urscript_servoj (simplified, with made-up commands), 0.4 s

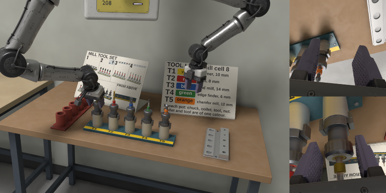R joints 13 36 -112 116 15 -59 139, -50 -89 140, -32 25 -92, -61 -79 -1, 50. L joints 37 81 -126 136 2 -53 34, 59 360 239, 0 0 -100, 87 50 0, 50. Torso joints 702. Base. Camera 1295 -259 736, -89 27 -38, 27 96 6
right: servoj([0.2207, 0.6262, -1.9484, 2.0275, 0.2589, -1.0361, 2.4320])
right: rq_move(121)
left: servoj([0.6456, 1.4181, -2.1948, 2.3724, 0.0325, -0.9218, 0.5910])
left: rq_move(119)
set_torso([0.702])
set_base([0.000, 0.000, 0.0000])

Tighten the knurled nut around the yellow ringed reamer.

right: servoj([0.3667, 0.4972, -2.0839, 1.9980, 0.4400, -1.1446, 2.1517])
left: servoj([0.6463, 1.4186, -2.1945, 2.3705, 0.0335, -0.9199, 0.5899])
set_base([0.000, 0.000, 0.0001])
